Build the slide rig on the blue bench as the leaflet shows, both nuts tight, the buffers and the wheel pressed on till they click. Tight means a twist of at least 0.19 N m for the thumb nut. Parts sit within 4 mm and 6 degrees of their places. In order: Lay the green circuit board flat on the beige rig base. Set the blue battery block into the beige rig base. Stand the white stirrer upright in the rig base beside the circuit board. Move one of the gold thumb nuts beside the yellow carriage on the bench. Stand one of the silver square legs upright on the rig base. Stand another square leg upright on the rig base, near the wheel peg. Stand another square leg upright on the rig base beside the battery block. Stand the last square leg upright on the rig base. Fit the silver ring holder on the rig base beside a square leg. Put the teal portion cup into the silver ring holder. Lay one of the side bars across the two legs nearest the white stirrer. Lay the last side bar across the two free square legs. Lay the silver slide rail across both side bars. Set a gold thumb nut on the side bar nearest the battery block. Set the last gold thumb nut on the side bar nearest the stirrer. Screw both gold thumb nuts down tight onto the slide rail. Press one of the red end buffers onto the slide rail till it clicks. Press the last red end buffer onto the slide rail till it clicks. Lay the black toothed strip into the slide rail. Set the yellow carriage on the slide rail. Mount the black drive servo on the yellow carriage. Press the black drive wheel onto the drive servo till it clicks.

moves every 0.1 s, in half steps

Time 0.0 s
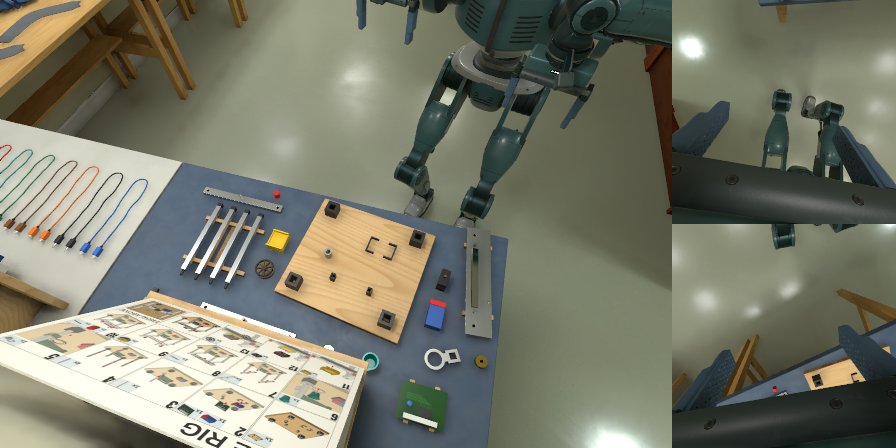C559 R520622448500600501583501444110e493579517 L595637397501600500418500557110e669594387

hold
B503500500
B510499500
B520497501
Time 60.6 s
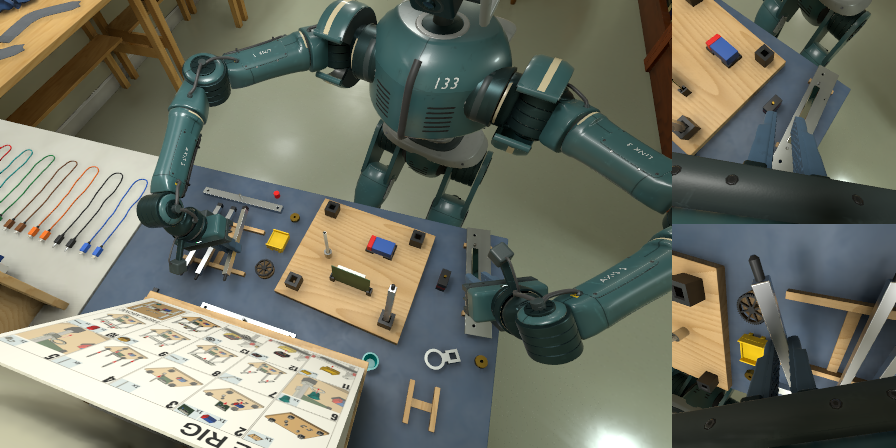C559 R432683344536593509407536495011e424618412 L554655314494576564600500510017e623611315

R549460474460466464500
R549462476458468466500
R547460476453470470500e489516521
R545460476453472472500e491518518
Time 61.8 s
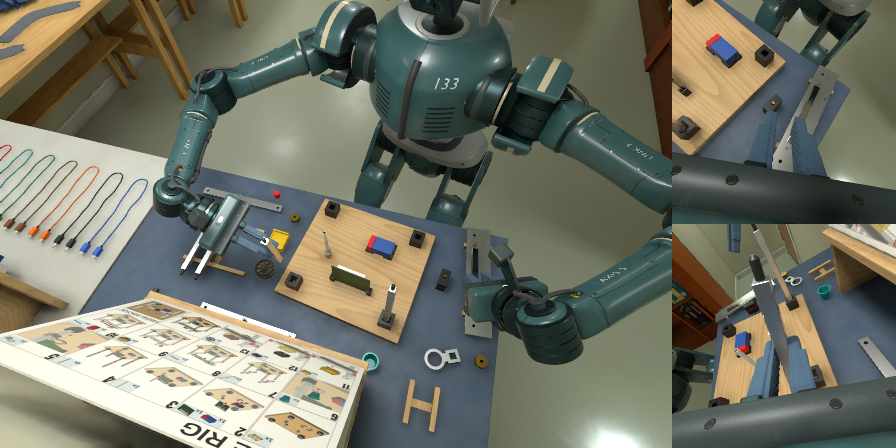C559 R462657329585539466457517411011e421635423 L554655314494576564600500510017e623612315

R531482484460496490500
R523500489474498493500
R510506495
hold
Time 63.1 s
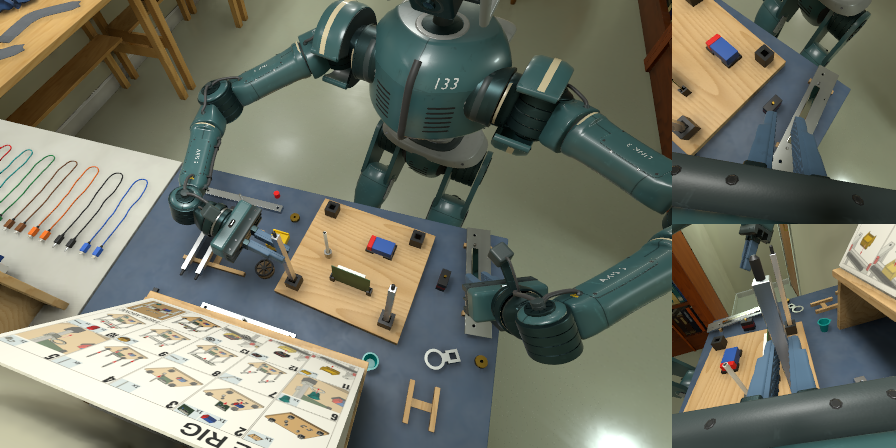C559 R467658327588527461460501409011e422642423 L554655314494576564600500510017e623612315

R500512500
R500510500
R500510500
R500510500
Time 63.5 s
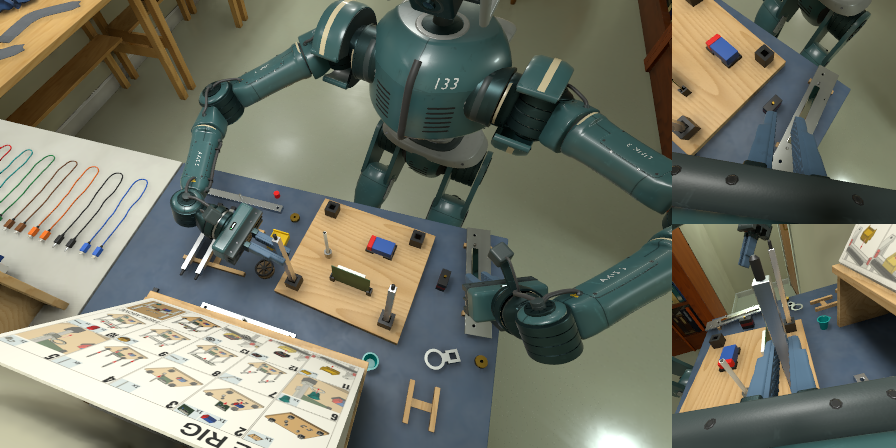C559 R467660327588527461460501409011e422643423 L554655314494576564600500510017e623612315

R500512500
R500512500
R500512500
R500510500
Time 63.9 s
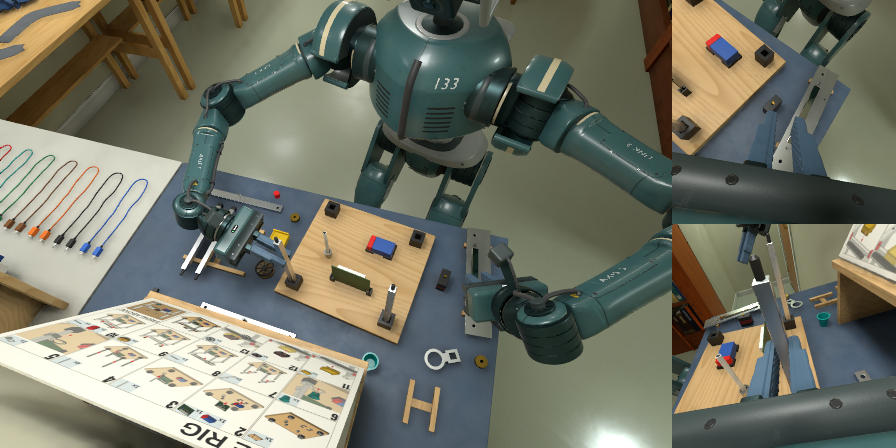C559 R467662327588526461460501409011e423644423 L554655314494576564600500510017e623612315

R500510500
R500510500
R500510500
R500508500
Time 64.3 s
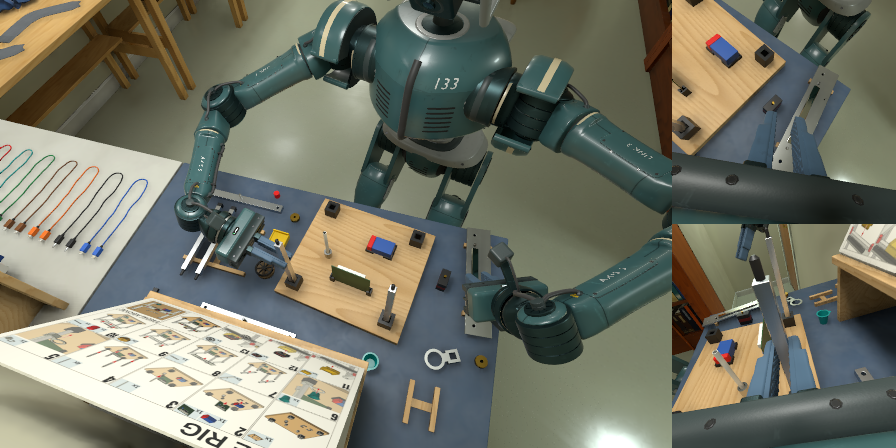C559 R467664327588526461460501409011e423645423 L554655314494576564600500510017e623612315

hold
hold
R500504500500500500510
hold
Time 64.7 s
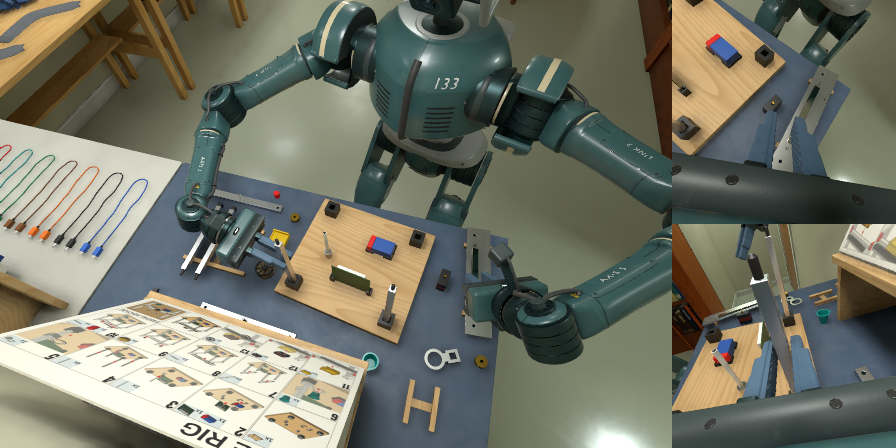C559 R467665327588526461460501409020e423645423 L554655314494576564600500510017e623612315

hold
R500498500
Re498492502
hold
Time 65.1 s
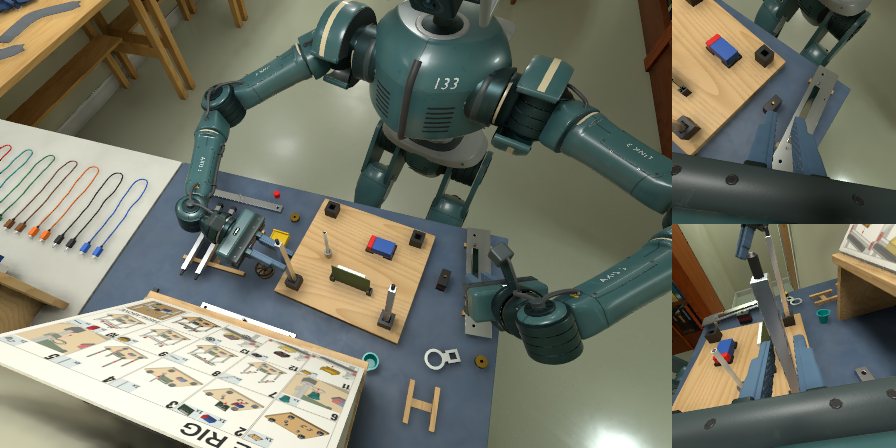C559 R467665327588526461460501409021e423645423 L554655314494576564600500510017e623612315

hold
hold
R482494509
R461490518502502502509
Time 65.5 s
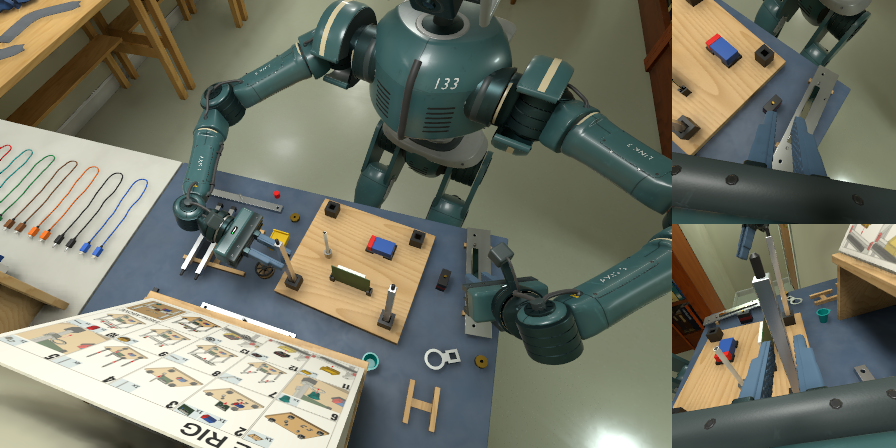C559 R465664328588527461459501409021e422644423 L554655314494576564600500510017e623612315

R445494527516506505500
R442506533532508510500
R446516531543512514500
R450522532549516519500
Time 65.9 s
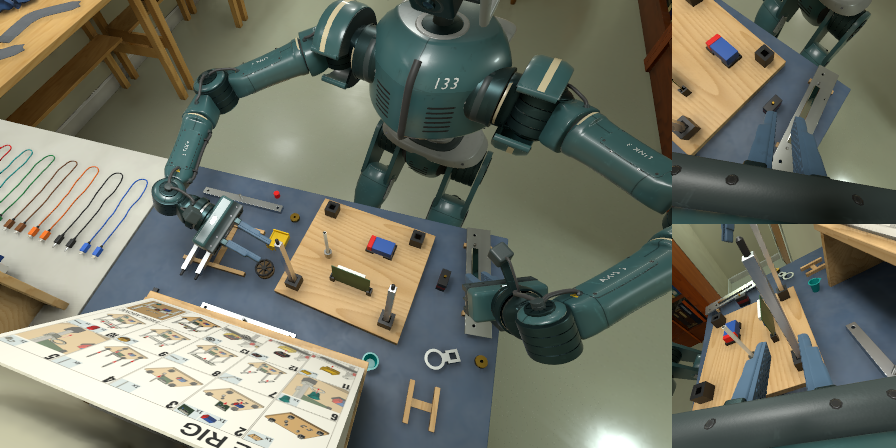C559 R453666334582543463452519414030e420638428 L554655314494576564600500510017e623612315

R454526530553520521500
R452528532553524521500
R454528530549528521500
R452528532547530522500
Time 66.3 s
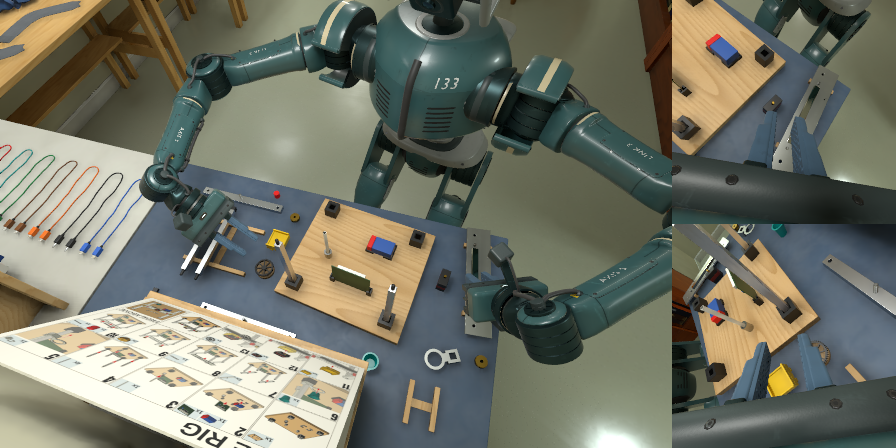C559 R443672340567568470433537435030e418630431 L554655314494576564600500510017e623612315

R452526532545532522500e496458508
R452526532543532524500
R450528532543536526500
R450528532541538526500
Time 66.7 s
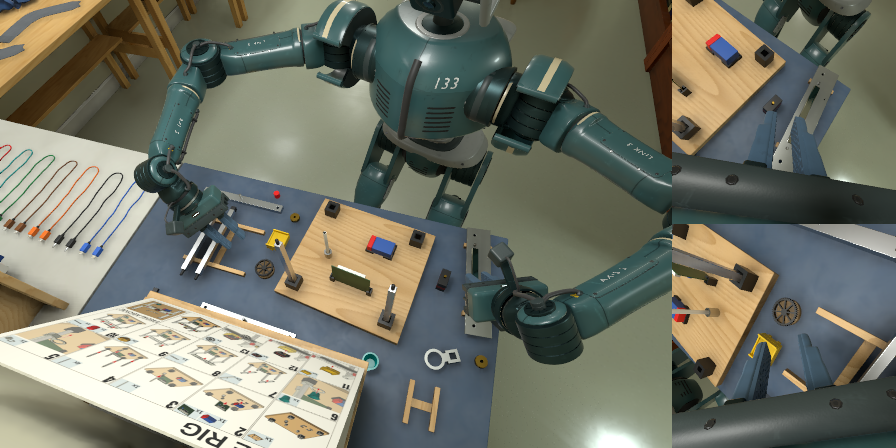C559 R432677347546586480414539466030e417622432 L554655314494576564600500510017e623611315

R452526532537540528500
R452524532533540530500
R452524532529542529500
R450526532528544531500
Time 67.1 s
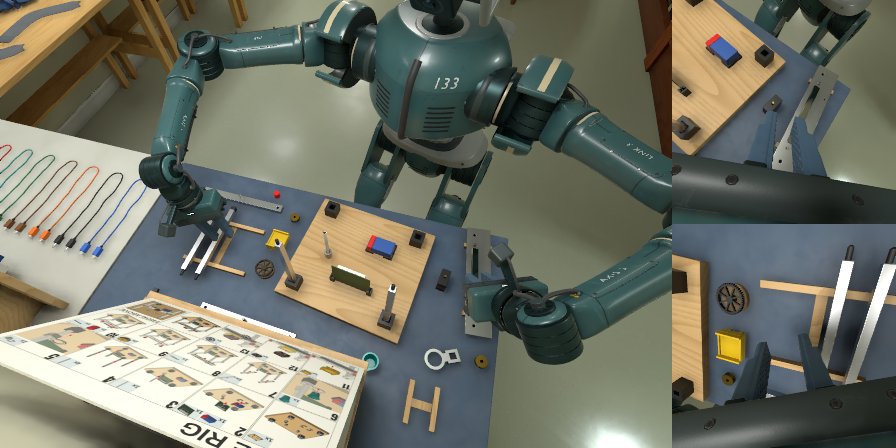C559 R422683353522597490402522501030e417618433 L554655314494576564600500510017e623611315

R452526532524544531500
R456524530520540531500
R467528524515530523500
R481530513509518514500
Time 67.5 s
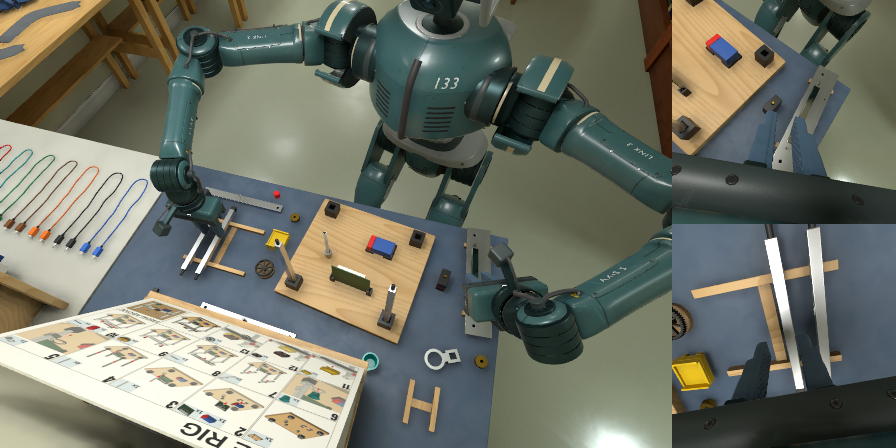C559 R414688359501600500404501527030e418616432 L554655314494576564600500510017e623611315

R490522505
hold
hold
hold
R502510500
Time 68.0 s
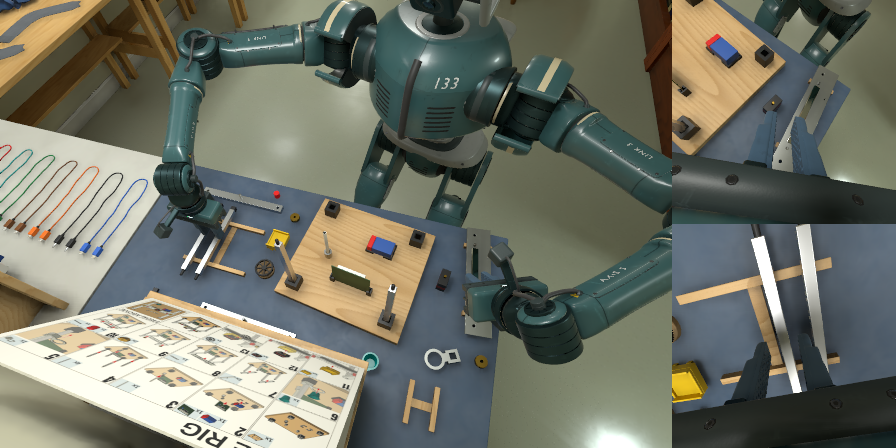C559 R413690359499600501404499529030e418616432 L554655314494576564600500510017e623611315

R502522500
R500532500
R500534500
R500530500
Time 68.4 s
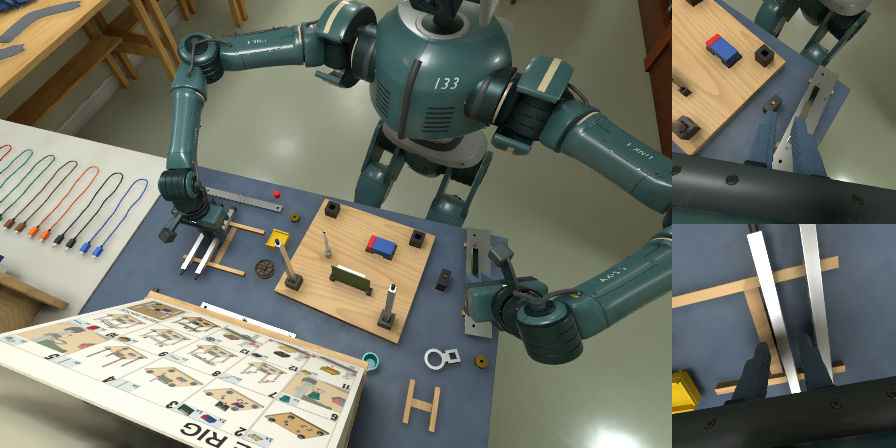C559 R413696359499600501404499529030e418619431 L554655314494576564600500510017e623611315

R500522500
R500510500
hold
hold
